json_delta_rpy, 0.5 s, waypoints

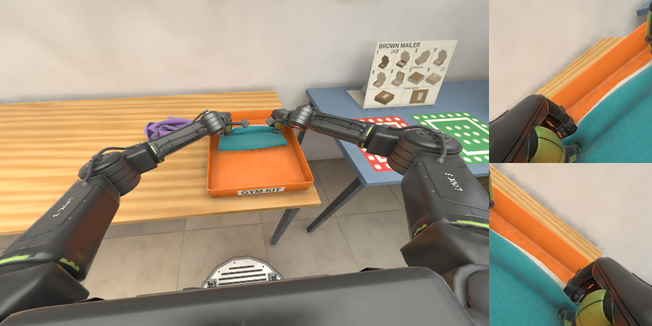R 671 -192 32, 24 9 -97, 96 11 25, 17, tips 16 32 124, 21 65 126, 4 64 125, -13 63 121, -27 65 109. L 671 13 32, 25 -8 -97, -96 12 -26, 11, tips 16 -37 123, 21 -62 125, 4 -63 125, -12 -61 122, -28 -63 109. Base. Head -5 52. Camera 97 -8 526, 61 -5 -79, -9 -100 0

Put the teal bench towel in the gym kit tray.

{"right": {"position": {"x": 7.3, "y": 0.6, "z": -4.3}, "rotation": {"roll": -0.7, "pitch": 6.9, "yaw": -0.1}, "grip": 0.43, "thumb": {"thumb_x": -1.6, "thumb_y": -15.9, "thumb_z": 0.5}, "index": {"index_x": 0.0, "index_y": 9.3, "index_z": -1.0}, "middle": {"middle_x": 0.8, "middle_y": 11.3, "middle_z": -0.3}, "ring": {"ring_x": 0.0, "ring_y": 12.9, "ring_z": -0.5}, "little": {"little_x": 0.0, "little_y": 8.5, "little_z": 0.0}}, "left": {"position": {"x": 7.9, "y": 1.7, "z": -5.8}, "rotation": {"roll": 0.8, "pitch": 7.1, "yaw": 0.5}, "grip": 0.42, "thumb": {"thumb_x": -2.1, "thumb_y": 20.7, "thumb_z": 1.7}, "index": {"index_x": 0.1, "index_y": -11.7, "index_z": 0.5}, "middle": {"middle_x": 0.0, "middle_y": -11.6, "middle_z": 0.4}, "ring": {"ring_x": 0.0, "ring_y": -13.2, "ring_z": -0.1}, "little": {"little_x": 0.5, "little_y": -11.2, "little_z": 0.0}}}
